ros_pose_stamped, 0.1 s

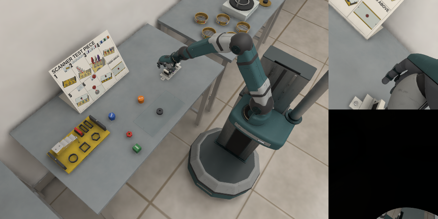R 77 -592 84, 0 0 -100, 0 -100 0, 44, tips 15 6 124, 15 87 126, 6 44 74. Base. Camera 949 13 1301, -44 -30 -85, -61 79 5
pose: {position: {x: 0.0772, y: -0.5922, z: 0.0839}, orientation: {x: 1.000, y: 0.000, z: 0.002, w: 0.001}}
gripper: {position: 0.0436}
thumb: {thumb_x: 0.0148, thumb_y: 0.0065, thumb_z: 0.1245}
index: {index_x: 0.0151, index_y: 0.0867, index_z: 0.1255}
middle: {middle_x: 0.0063, middle_y: 0.0435, middle_z: 0.0741}
base: {forward: 0.0000, left: 0.0000, turn_left: 0.000}

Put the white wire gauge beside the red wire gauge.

pose: {position: {x: 0.0778, y: -0.5922, z: 0.0838}, orientation: {x: 1.000, y: 0.000, z: 0.001, w: 0.001}}
gripper: {position: 0.0433}
thumb: {thumb_x: 0.0148, thumb_y: 0.0066, thumb_z: 0.1245}
index: {index_x: 0.0152, index_y: 0.0874, index_z: 0.1255}
middle: {middle_x: 0.0063, middle_y: 0.0435, middle_z: 0.0743}
base: {forward: -0.0237, left: 0.0000, turn_left: 0.000}
